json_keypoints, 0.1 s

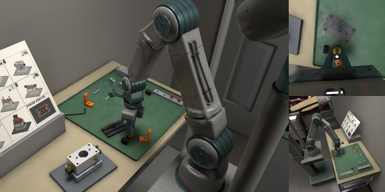R 401 -74 55, 0 0 -100, 31 -95 0, 26. Base. Camera -101 662 922, 41 -67 -62, -81 -58 8
{"arm": {"points": [401.4, -74.1, 175.0, 393.9, -51.8, 55.0, 408.3, -96.0, 54.9]}, "base": [0.0, 0.0, 0.000]}

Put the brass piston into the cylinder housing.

{"arm": {"points": [401.5, -74.1, 174.7, 398.1, -64.1, 54.8, 404.4, -83.6, 54.7]}, "base": [-0.1, 0.0, 0.000]}
